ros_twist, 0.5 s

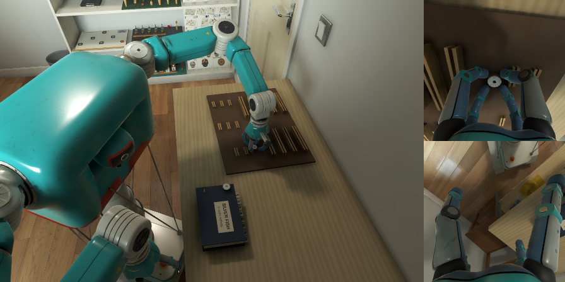R 321 -240 900, -1 -2 -100, 88 48 -2, 126, tips 0 -72 123, 95 0 110, 0 72 123, -95 0 110. L 456 318 785, -1 0 -100, -19 -98 0, 31, tips 0 23 123, 23 0 123, 0 -22 123, -22 0 123. Base. Camera 526 -369 1549, -22 64 -74, 94 33 0

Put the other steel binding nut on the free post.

right_twist: {linear: {x: 0.000, y: 0.000, z: 0.000}, angular: {x: 0.00, y: 0.00, z: 0.00}}
right_gripper: {position: 0.126}
right_thumb: {thumb_x: 0.000, thumb_y: 0.000, thumb_z: 0.000}
right_index: {index_x: 0.000, index_y: 0.000, index_z: 0.000}
right_middle: {middle_x: 0.000, middle_y: 0.000, middle_z: 0.000}
right_ring: {ring_x: 0.000, ring_y: 0.000, ring_z: 0.000}
left_twist: {linear: {x: -0.001, y: 0.000, z: -0.004}, angular: {x: 0.00, y: 0.00, z: 0.00}}
left_gripper: {position: 0.007}
left_thumb: {thumb_x: 0.000, thumb_y: -0.007, thumb_z: 0.000}
left_index: {index_x: -0.010, index_y: 0.000, index_z: -0.001}
left_middle: {middle_x: 0.000, middle_y: 0.006, middle_z: 0.001}
left_ring: {ring_x: 0.008, ring_y: 0.000, ring_z: 0.000}
cmd_vel: {linear: {x: 0.000, y: 0.000}, angular: {z: 0.000}}
